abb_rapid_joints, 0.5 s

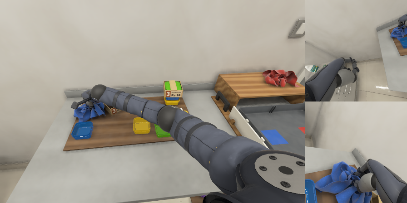R joints 63 14 -58 56 30 -46 31, 778 -92 51, 26 5 -96, 95 18 26, 0, tips 18 38 125, 23 55 127, 1 51 126, -12 47 122, -27 49 109. L joints 74 64 -44 110 70 -95 37, 528 333 277, -3 0 -100, -100 -2 3, 0, tips 33 -78 95, 28 -110 122, 5 -40 64, -10 -37 59, -22 -38 55. Torso joints 661. Base. Head -34 40. Camera 119 -48 563, 63 -43 -64, -56 -83 0
T_ROB_R: MoveAbsJ [62.7,14.3,-57.7,56.0,30.4,-46.2,30.8], vmax, fine, tool0;
T_ROB_R: g_MoveTo 0.0;
T_ROB_R: Set_thumb [17.9,38.3,124.6];
T_ROB_R: Set_index [22.5,54.6,126.9];
T_ROB_R: Set_middle [1.2,50.8,126.5];
T_ROB_R: Set_ring [-12.3,46.9,121.9];
T_ROB_R: Set_little [-27.1,48.9,108.7];
T_ROB_L: MoveAbsJ [73.6,63.7,-44.1,109.5,69.6,-94.5,37.2], vmax, fine, tool0;
T_ROB_L: g_MoveTo 0.0;
T_ROB_L: Set_thumb [33.0,-78.1,94.7];
T_ROB_L: Set_index [28.5,-109.9,121.6];
T_ROB_L: Set_middle [5.3,-40.4,63.8];
T_ROB_L: Set_ring [-10.0,-37.2,59.2];
T_ROB_L: Set_little [-22.0,-37.8,54.6];
Set_torso [661.2];
Set_base [0.0,0.0,0.0];
Set_head [-34.3,40.0];

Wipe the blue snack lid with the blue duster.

T_ROB_R: MoveAbsJ [67.3,6.7,-57.2,39.0,34.7,-40.0,23.4], vmax, fine, tool0;
T_ROB_R: g_MoveTo 0.4;
T_ROB_R: Set_thumb [20.7,78.0,102.0];
T_ROB_R: Set_index [17.5,24.8,112.2];
T_ROB_R: Set_middle [5.4,38.2,119.5];
T_ROB_R: Set_ring [-12.3,46.7,121.9];
T_ROB_R: Set_little [-27.0,48.8,108.8];
T_ROB_L: MoveAbsJ [73.7,63.6,-44.2,109.5,69.5,-94.6,37.2], vmax, fine, tool0;
T_ROB_L: Set_thumb [33.0,-78.0,94.7];
T_ROB_L: Set_index [28.0,-109.5,121.9];
T_ROB_L: Set_middle [5.3,-40.4,64.6];
T_ROB_L: Set_ring [-10.0,-37.3,59.4];
T_ROB_L: Set_little [-21.8,-37.8,54.7];
